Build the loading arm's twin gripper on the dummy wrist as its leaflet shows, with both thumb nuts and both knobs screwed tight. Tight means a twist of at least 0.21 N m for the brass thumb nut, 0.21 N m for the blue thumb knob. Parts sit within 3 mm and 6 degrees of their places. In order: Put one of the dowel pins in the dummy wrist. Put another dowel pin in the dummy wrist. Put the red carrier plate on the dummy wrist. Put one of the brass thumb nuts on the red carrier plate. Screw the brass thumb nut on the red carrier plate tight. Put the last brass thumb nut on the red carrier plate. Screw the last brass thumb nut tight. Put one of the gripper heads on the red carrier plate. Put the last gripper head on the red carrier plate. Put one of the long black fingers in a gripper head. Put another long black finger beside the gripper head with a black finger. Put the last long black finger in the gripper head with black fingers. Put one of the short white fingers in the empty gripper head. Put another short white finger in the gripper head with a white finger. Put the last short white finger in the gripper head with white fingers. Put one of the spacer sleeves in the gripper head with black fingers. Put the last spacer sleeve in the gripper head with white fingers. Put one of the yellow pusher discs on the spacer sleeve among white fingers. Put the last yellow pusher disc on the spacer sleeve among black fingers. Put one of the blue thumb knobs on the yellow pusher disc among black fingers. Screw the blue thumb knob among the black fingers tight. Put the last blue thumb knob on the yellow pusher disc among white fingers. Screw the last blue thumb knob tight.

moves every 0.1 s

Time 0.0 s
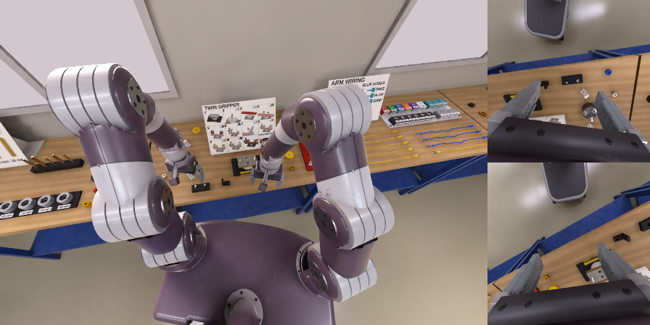C557 R522668334500600500401500514094e533549304 L445659335500600500401500514094e451540302 E508557

R501499499 L501499499
R501502499 L501502499
R500509498e500509500 L500508498e500509500
R500517498e500518499 L500517498e500518499
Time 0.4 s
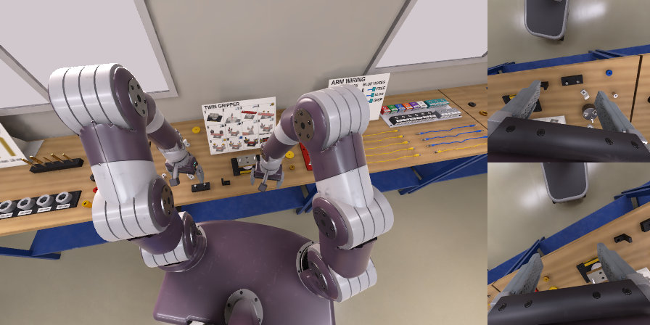C557 R522669334500600500401500514094e533548304 L445659335500600500401500514094e451539303 E508557

R500522499e500523500 L501523499e500523500
R501525499e499524503 L501525499e500524503
R501524499e499524503 L501523499e499523503
R501520499e500521500 L500520499e500520500
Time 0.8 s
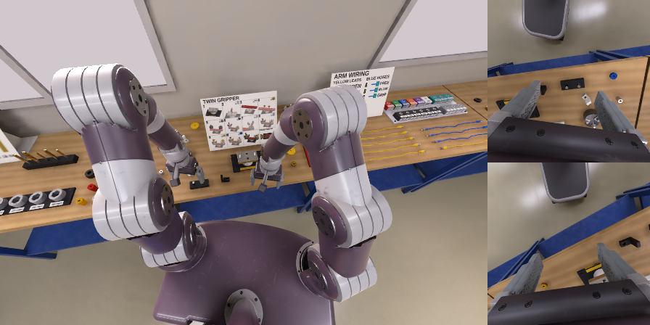C557 R522670334500600500401500514094e532549305 L445661335500600500401500514094e451540303 E508557

R501515499e501517496 L500515499e501518495
R500507498e502510495 Le501511494
L501500498
hold
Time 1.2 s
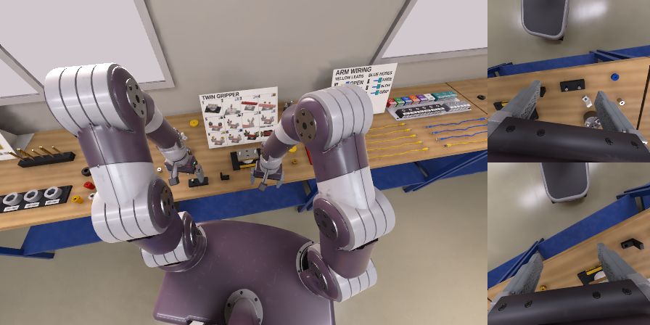C557 R522668334500600500401500514094e533549303 L445658335500600500401500514094e451540302 E508557

hold
hold
hold
B506497506
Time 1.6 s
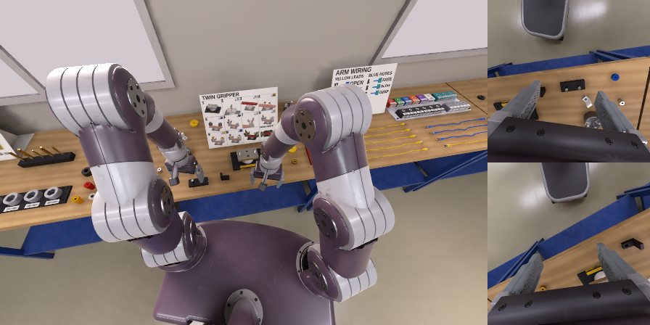C557 R522668334500600500401500514094e533549304 L445659335500600500401500514094e451540302 E508557

B517493516
B530487528
B542483539
R504502505 B550480547
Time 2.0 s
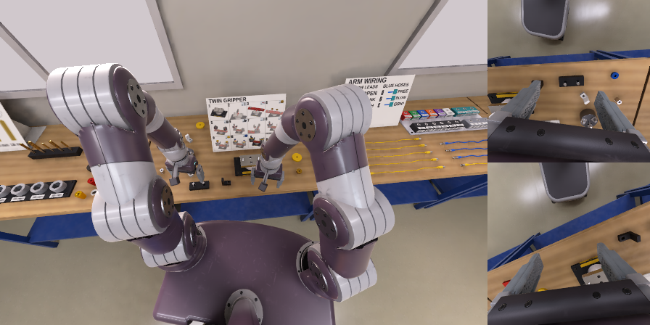C557 R522668335500600500401500514094e533549302 L445658336500600500401500514094e451540302 E508557

B555478552
B557477554
B555479552
B549481546
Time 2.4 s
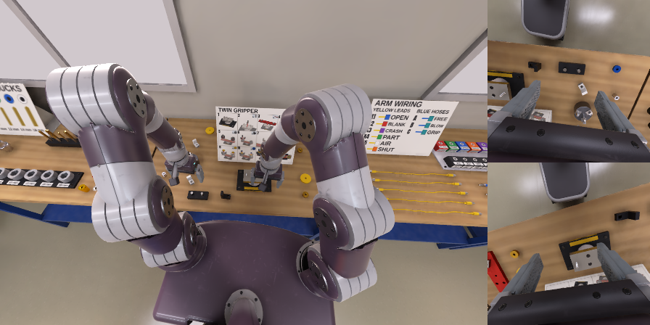C557 R521668334500600500401500514094e531549300 L444659335500600500401500514094e450540300 E508557

B540484538
B529488527
B516493515
hold
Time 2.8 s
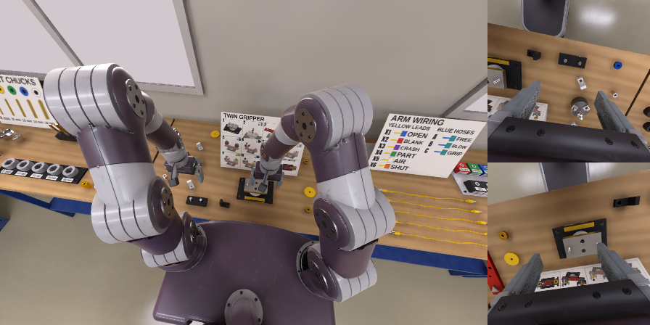C557 R521669332500600499401500514094e532549301 L444659333500600500401500514094e450540299 E508557

hold
hold
hold
hold
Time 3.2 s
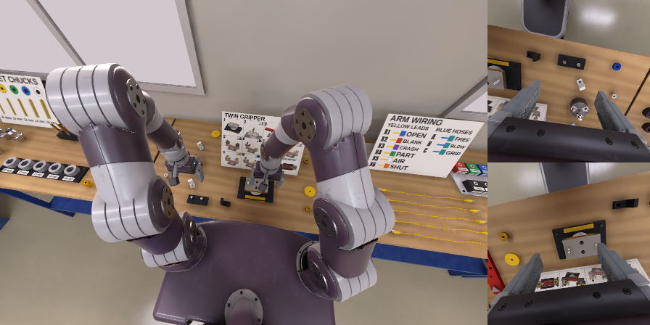C557 R522668334500600500401500514094e533549304 L445659335500600500401500514094e451540302 E508557

hold
hold
hold
hold
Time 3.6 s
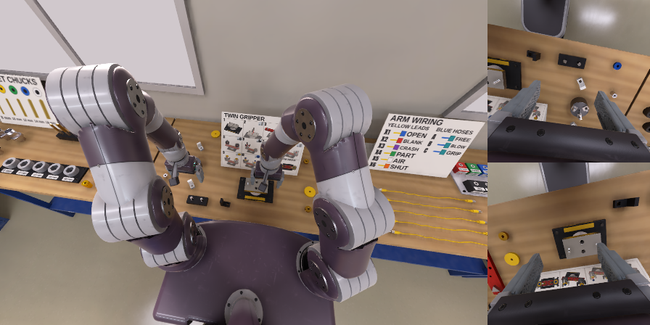C557 R522668334500600500401500514094e533549304 L445659335500600500401500514094e451540302 E508557

hold
R507500498500502500500 L501504499
R515500497500506500500 L502511497
R528500493500511500500 L504520496
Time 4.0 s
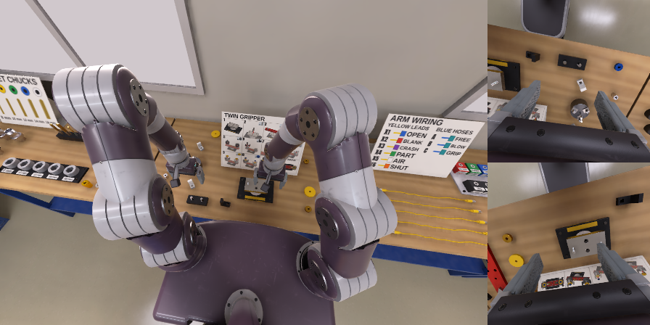C557 R526669333500600500402500520094e535549304 L445662334500600500401500514094e451541304 E508557

R540500490500516500500 L505530494
R551501488500520500500 L506539494
R557501486500521499500 L507545494
R559502486500522499500 L507548493
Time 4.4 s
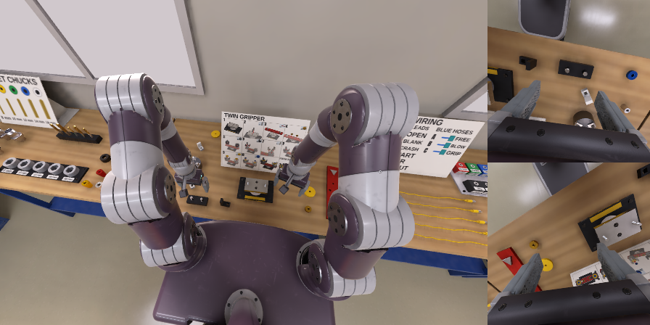C557 R547669328499600500412499547094e547547303 L447680332500600499401500514094e449552317 E508557

R559502487501523499500 L506547493
R555501487500521499500 L505542494
R547500488500518499500 L504535495501500500460
R534500491500513498500 L502524496501500500460
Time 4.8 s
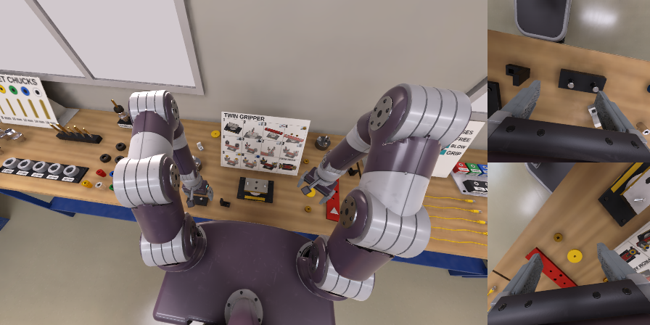C557 R569670323499600501429499571094e562547301 L449698330500600499401500514094e449569329 E508557

R520500494500508498500 L500514497501500500460
R510499497 L499506498
hold
hold
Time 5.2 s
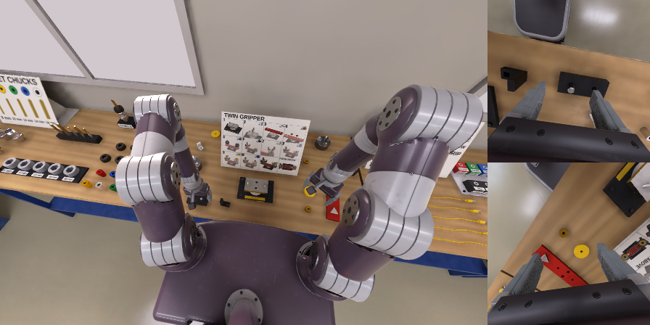C557 R573670323500600501433500574094e565547300 L449700330500600500401500514061e449573331 E508557

L500499499500500500460
L500499499500500500472
hold
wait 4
R500499498
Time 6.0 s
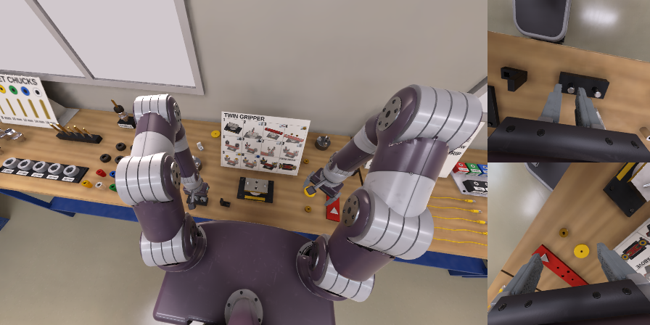C557 R573670323500600500433500574094e565547300 L449700330500600500401500514026e449573331 E508557

hold
hold
hold
L499502499
L498505499
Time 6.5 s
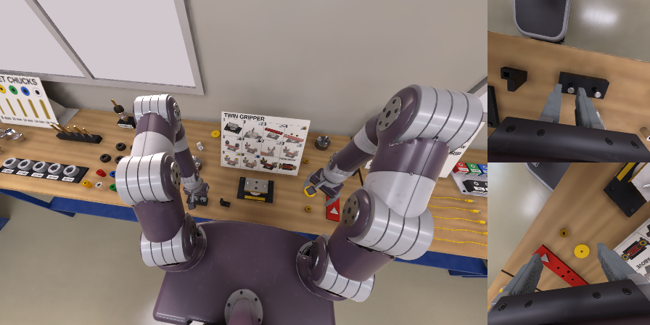C557 R573670322500600500433500574094e565547300 L449701330500600500401500514026e448574332 E508557

L498510499
L498513500
L499511500
L499507499
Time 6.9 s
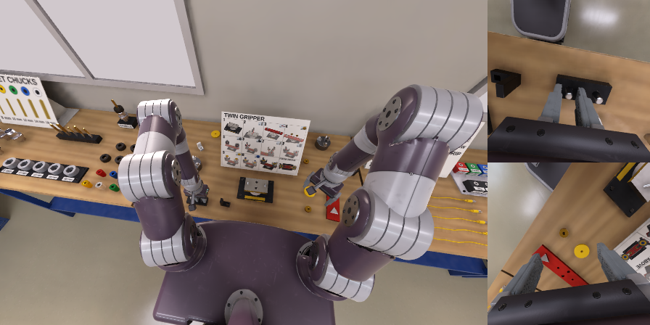C557 R573670322500600500433500574094e565547300 L448706330500600500401500514026e447579334 E508557

R500499499
hold
hold
L501499499500500500474
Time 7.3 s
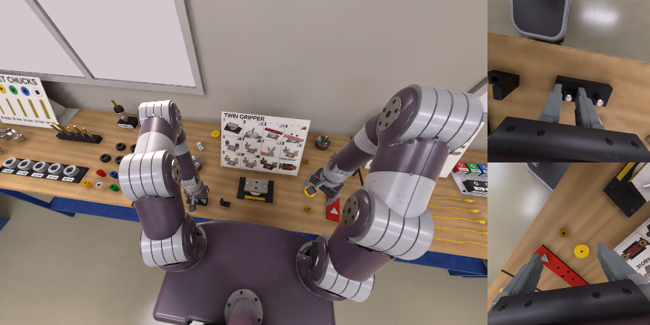C557 R573670323500600500433500574094e565547300 L448706330500600500401500514026e447579334 E508557

hold
hold
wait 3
L500497499
L500494500
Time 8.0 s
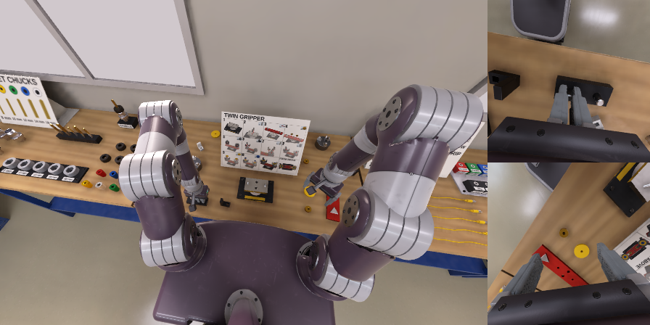C557 R573670323500600500433500574094e565547300 L448706330500600500401500514011e447579334 E508557

L500490499
L501485499
L507481501500502500500
L517480502500506500500
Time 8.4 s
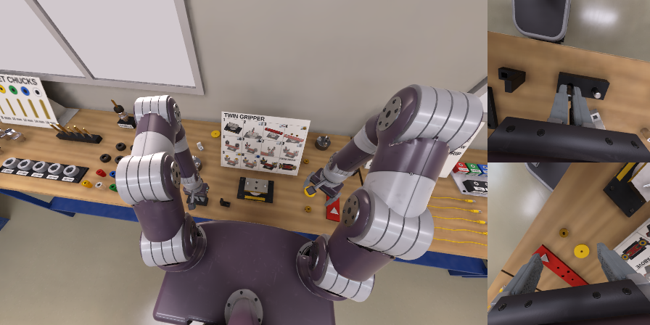C557 R573670323500600500433500574094e565547300 L449700330500600500401500515011e449573331 E508557

L533479505500511500500
L548479509500516500500
Re500500499 L559479511500519500500e552481493
L564480510500521499500e550483488
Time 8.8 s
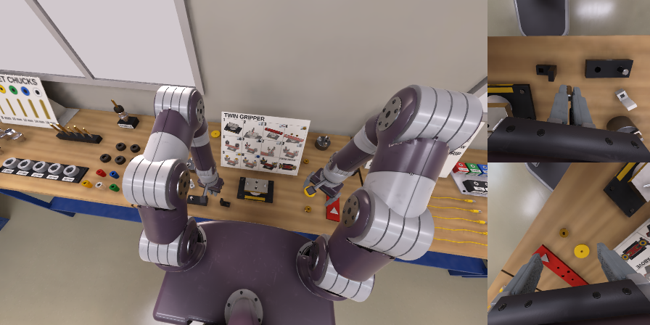C557 R573670323500600500433500574094e565547300 L468692334499600500407499536011e468565328 E508557

L564483510500522499500e544489481
L563485512500522500500
L563490511500522500500
L562497509500521499500
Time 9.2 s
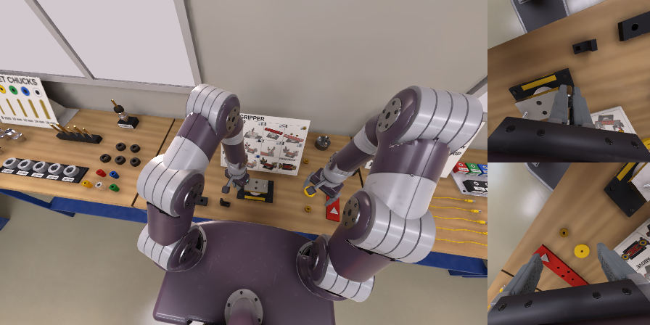C557 R573670323500600501433500574094e565547300 L495686339499600500423499564011e486562321 E508557

L554503508500518498500
L543507506500514498500
L526509504500509499500
L512510502500505499500
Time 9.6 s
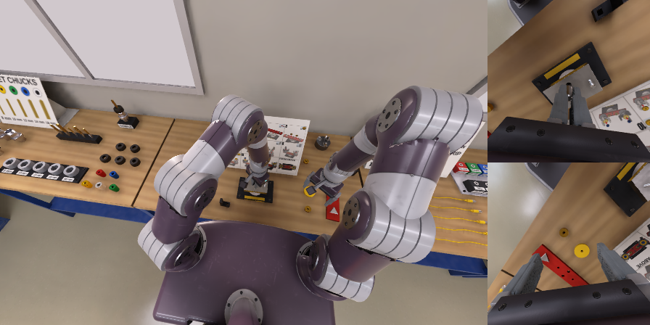C557 R573670323500600500433500574094e564547299 L513688341499600500439500579011e496567319 E508557

L503506501
hold
hold
hold
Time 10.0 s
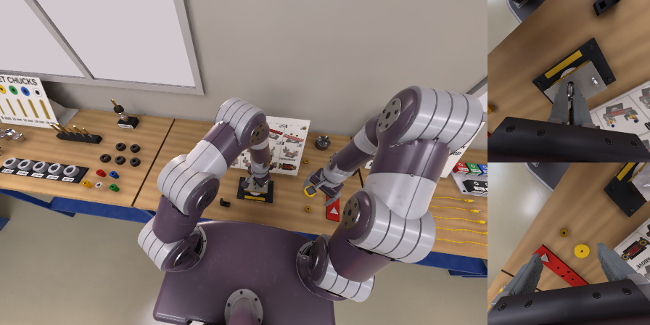C557 R573670322500600500433500574094e565547299 L515690342500600500440500580011e497569320 E508557

L499500499
L498502499
L496503500
L496503500
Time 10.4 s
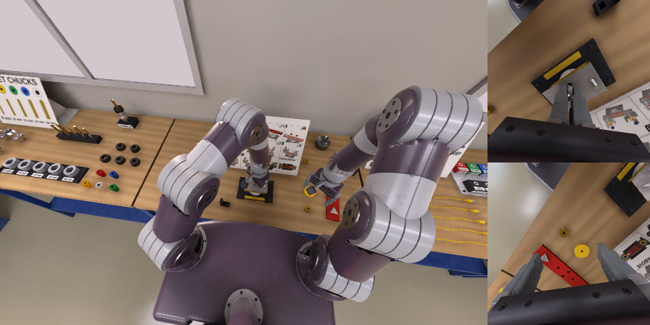C557 R573670323500600500433500574094e564547300 L514691342500600500440500580011e497569321 E508557

L497503500
hold
L499501499
L499502499
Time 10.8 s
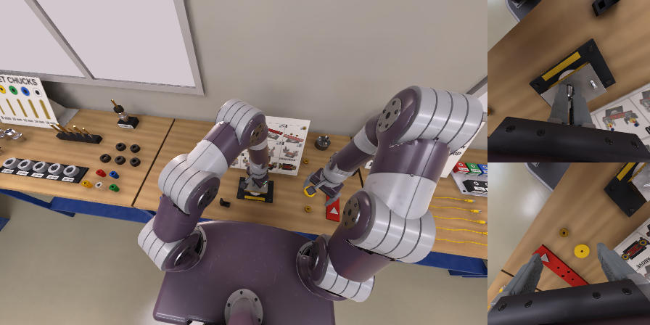C557 R573670322500600500433500574094e565547299 L514692342500600500440500580011e497570321 E508557

L499502499
L499502499
L499503499
L499504499
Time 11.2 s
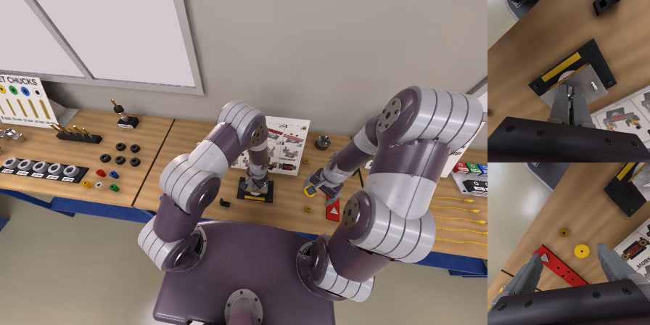C557 R573670323500600500433500574094e565547299 L513694342500600500440500580011e497571322 E508557

L499505499
L499505499
L499505499
L499503499
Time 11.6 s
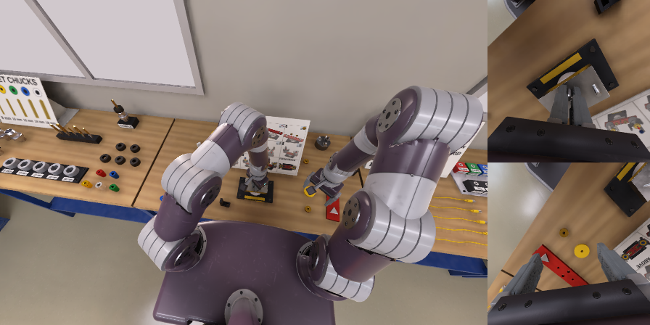C557 R573670322500600500433500574094e565547299 L513696342500600500440500580011e498573322 E508557

L499502500
L499502500
hold
hold
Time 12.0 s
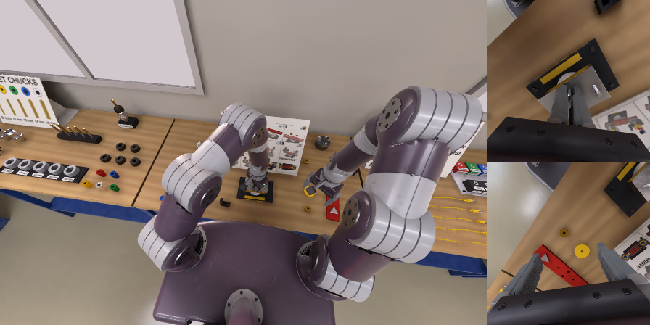C557 R573670323500600501433500574094e565547300 L513697342500600500440500580011e498574323 E508557

L499501499500500500514
L499500499500500500509
hold
R499499499500501500500
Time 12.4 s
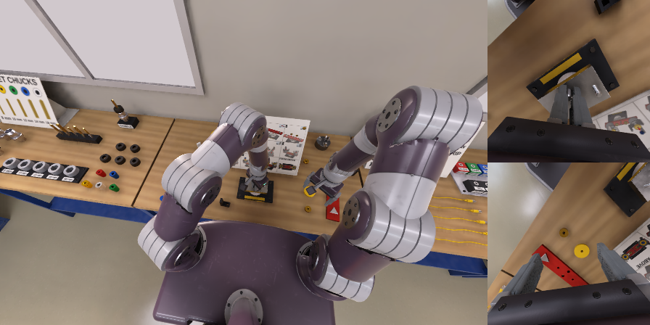C557 R573670323500600500433500574094e565547300 L513696342500600500440500580018e498574323 E508557

hold
R499499499500500500500
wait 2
L499493500
L499485500
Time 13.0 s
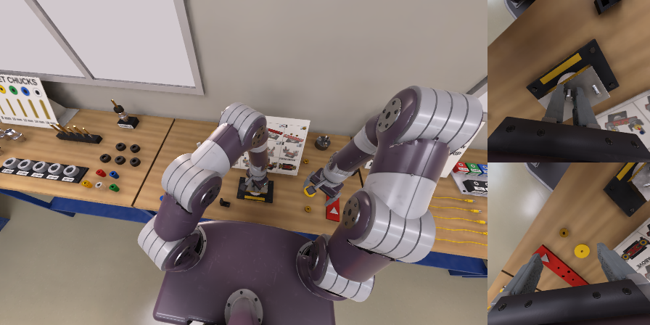C557 R573670322500600500433500574094e565547299 L513696342500600500440500580020e498573322 E508557

L495475499500499500500
L489469498500496500507
L476474496500491500500
L460483494500485500500
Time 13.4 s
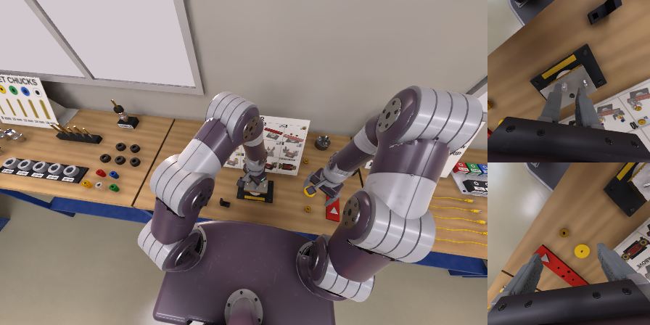C557 R573670323500600500433500574094e564547300 L508685342501600500435500576027e492563319 E508557

L446492492500480501500
L437497491500476501500
L434499490499475500500
L433499490499474500500
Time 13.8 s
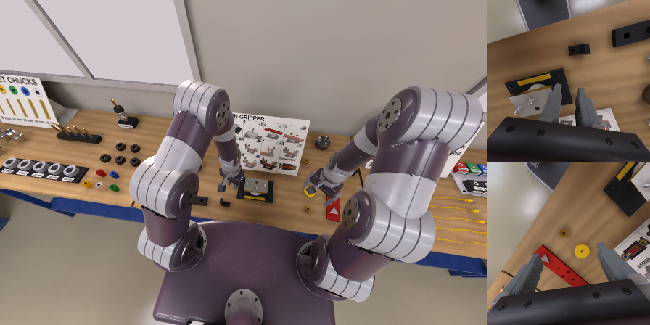C557 R573670323500600500433500574094e565547300 L484683338501600500414501551027e476558321 E508557

L432502490500474501500
L433506489500475501500
Re500500499 L433515489500474501500e448511518
L435524490500475501500e444521523
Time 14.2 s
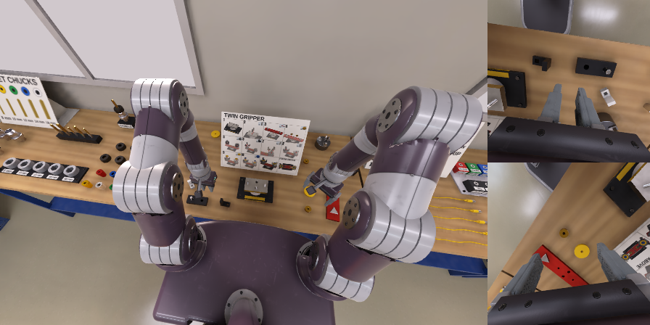C557 R573670323500600500433500574094e565547300 L455686335500600500401500514027e455559325 E508557

L445531491500479500500
L457531493500483500500
L474523495501489501500
L488513497501494502500
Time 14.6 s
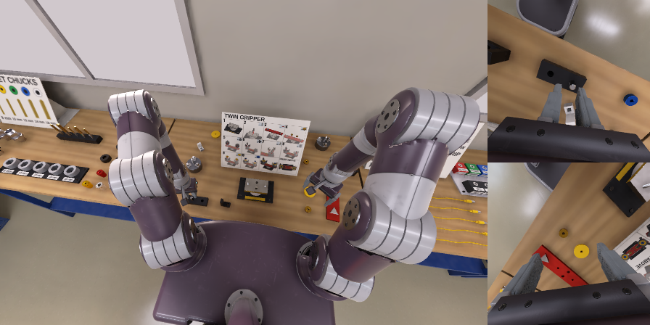C557 R573671322500600500433500574094e566548299 L437698331501600500401501490027e437571330 E508557

L496506498
hold
hold
hold
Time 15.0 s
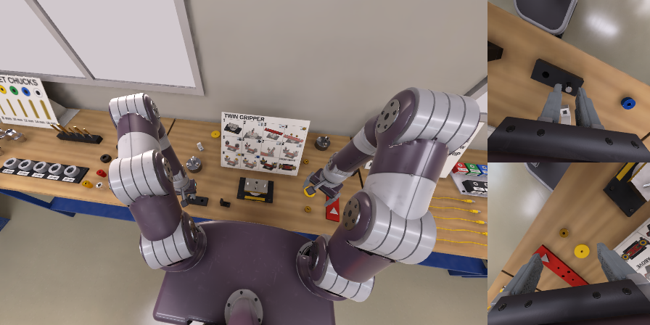C557 R573671323500600500433500574094e565548300 L436700332500600500401500488027e436573331 E508557

L500502499
L500506500
L500511500
L499514500
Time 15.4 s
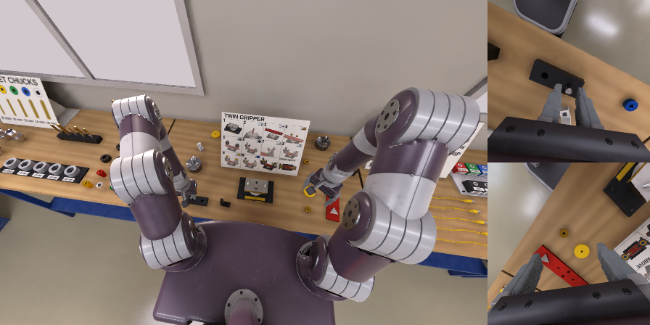C557 R573671323500600500433500574094e565548300 L436703332500600500401500488027e435576333 E508557

L499512499
L500508499
hold
L500500499
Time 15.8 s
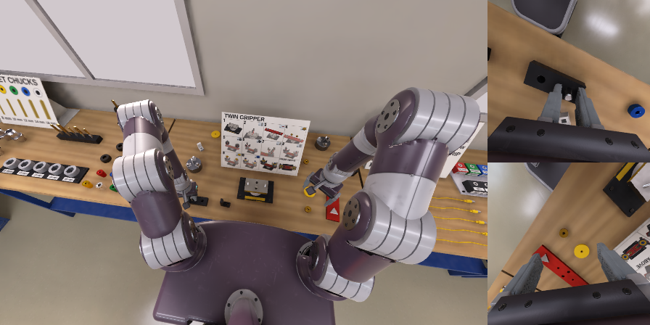C557 R573671323500600500433500574094e565548300 L436707332500600500401500488027e435580334 E508557

hold
L500499499500500500474
hold
hold
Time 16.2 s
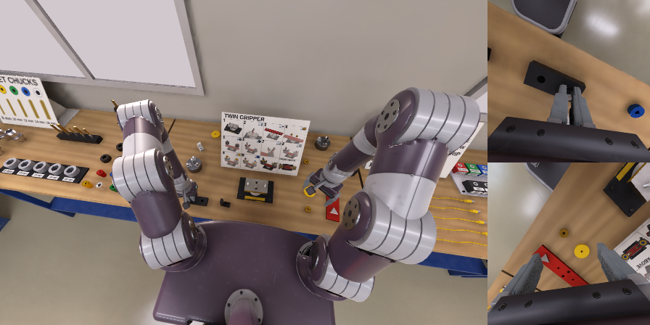C557 R573671323500600500433500574094e565548300 L435707332500600500401500488011e435580334 E508557

hold
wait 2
L500497499
L500493499
L500487499
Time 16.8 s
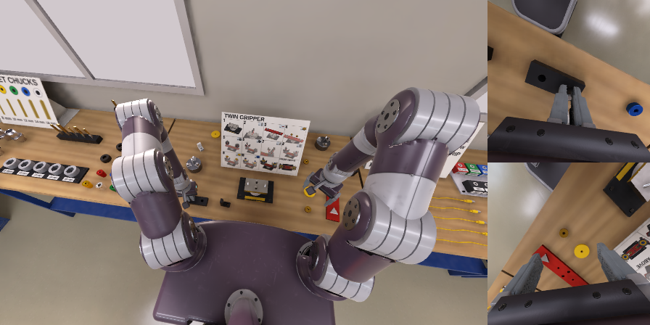C557 R573671323500600500433500574094e565548300 L435705332500600500401500488011e435579333 E508557

L502482499
L509478501500503500500
L519476503500506500500
L534475507500509500500
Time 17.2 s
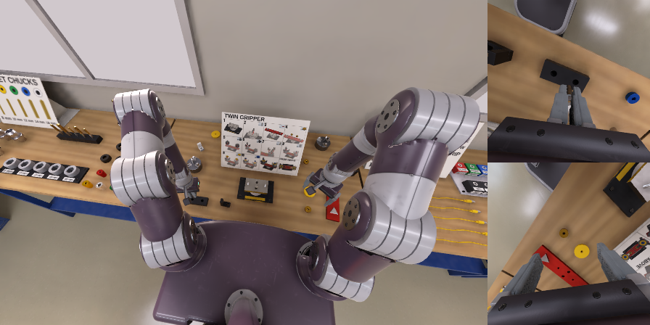C557 R573671323500600500433500574094e565548300 L441696333499600501400499493011e440570331 E508557

L547475510500513499500
L556475512500516499500
L559474513500517499500
L560475513499517500500
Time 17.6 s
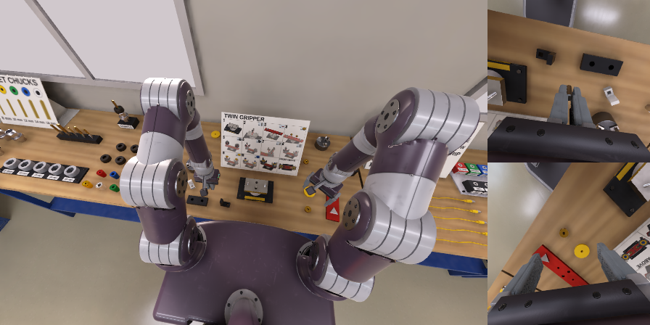C557 R573671323500600500433500574094e565548300 L465685339500600500401500517011e461560326 E508557

L559476513499517500500
L560480513500517499500
L562484514500518499500
L560492513500517499500
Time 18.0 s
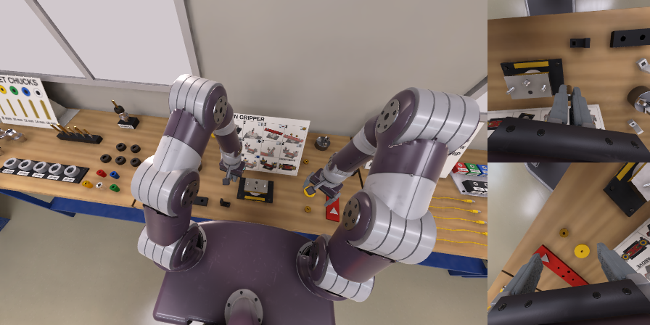C557 R573671323500600500433500574094e565548300 L491677345499600500409499541011e478555320 E508557

L559499513500517498500
L554509511500515498500
L546517509500513499500
L530525506500509499500
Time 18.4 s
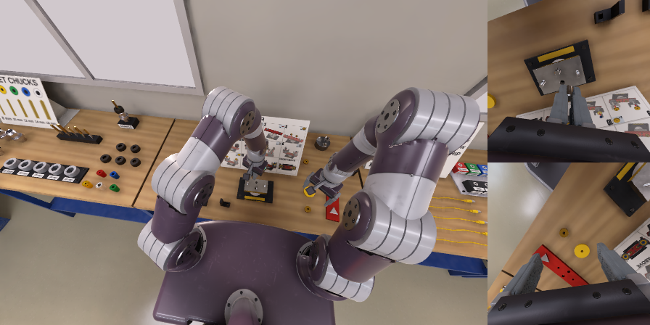C557 R573671323500600500433500574094e564548300 L512682349499600500419499559011e491563321 E508557

L516528504500505499500
L505523502
L501515501501501499500
hold
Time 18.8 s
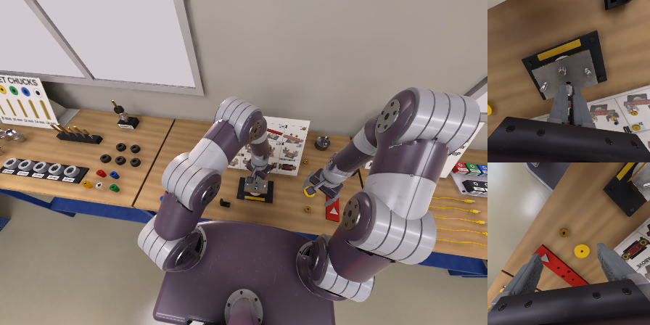C557 R573671322500600500433500574094e565548299 L515691350500600500421500562011e496571324 E508557

L499502499
hold
hold
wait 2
L498499499
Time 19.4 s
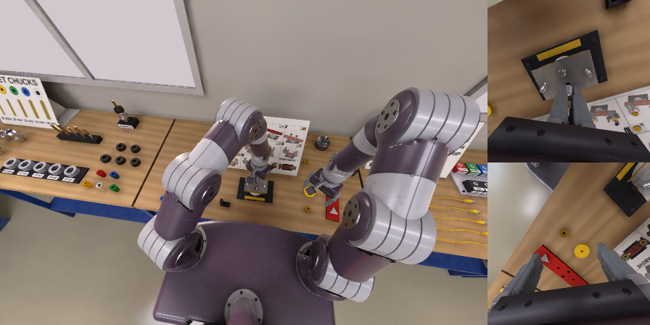C557 R573671322500600500433500574094e565548300 L515691350500600500421500562011e496572324 E508557

hold
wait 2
L499500499
L499502498
L499504498
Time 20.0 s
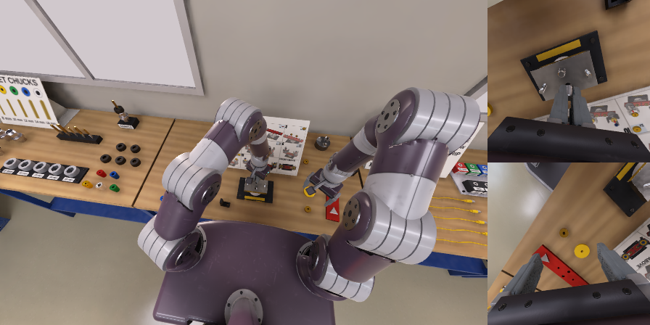C557 R573671322500600500433500574094e565548300 L514692350500600500421500562011e496572325 E508557

L499504498
L499503499
L499502499
L499503499
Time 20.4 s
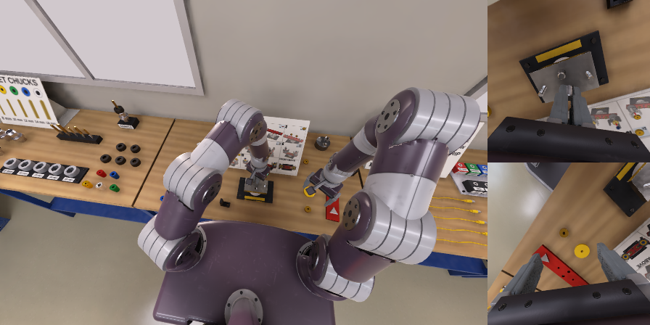C557 R573671323500600500433500574094e565548300 L514693350500600500421500562011e496573325 E508557

L499505499
L499506499
L498505499
L498504499
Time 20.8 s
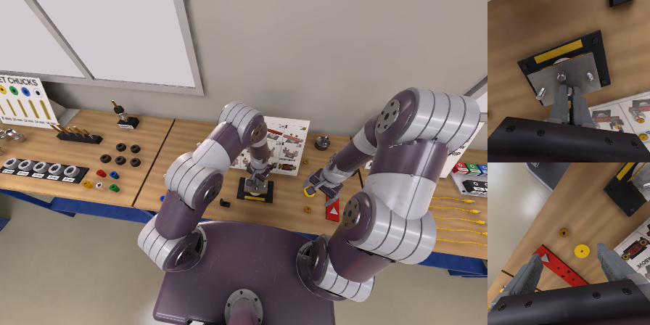C557 R573671322500600500433500574094e565548300 L514696350500600500421500562011e497575326 E508557

L498503499
L498503499
hold
L499502499
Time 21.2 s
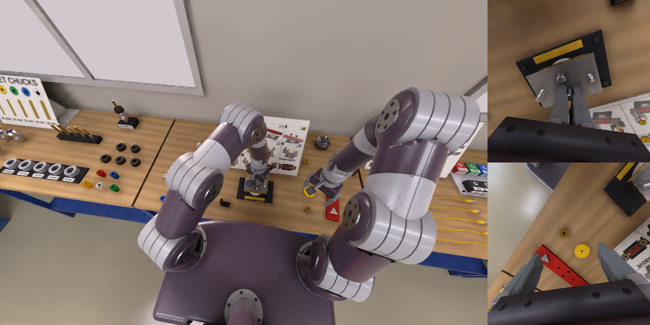C557 R573671323500600500433500574094e564548300 L514697350500600500421500562011e497576326 E508557

hold
hold
L498501499500500500514
L498500499500500500509
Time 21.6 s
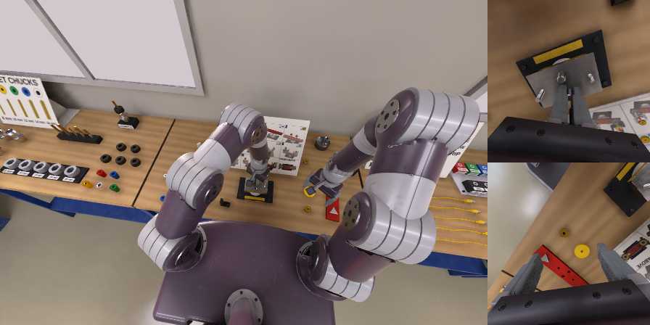C557 R573671323500600500433500574094e565548300 L515697350500600500421500562013e497576326 E508557

hold
hold
hold
hold
hold
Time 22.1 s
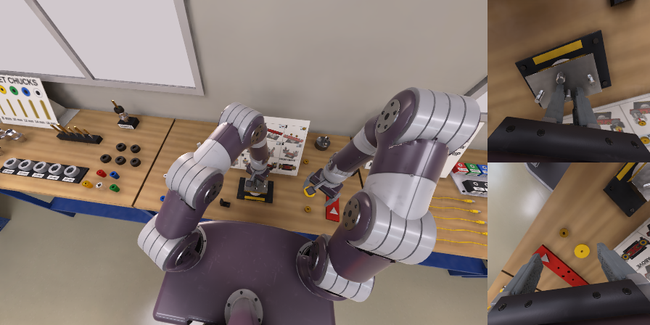C557 R573671322500600500433500574094e565548300 L514697350500600500421500562020e497576326 E508557

R505503502500498500500 L499493499
R512507506500495500500 L499485499
R524515512500490500500 L497473500500499500500
R536523517500485500500 L491462500500497500500
